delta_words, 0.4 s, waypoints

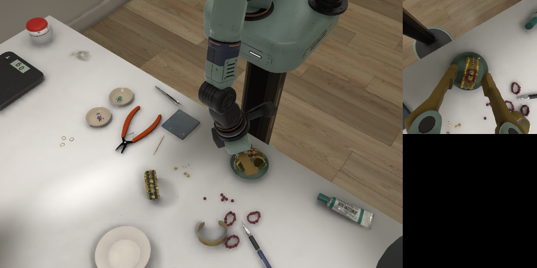R 108 725 486, 34 94 4, 13 0 -99, 50. Camera 1525, 0 80 60, 100 -1 0

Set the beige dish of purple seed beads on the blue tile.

R left 10 up 48 away 8 cw 5 tipright 1 open 32
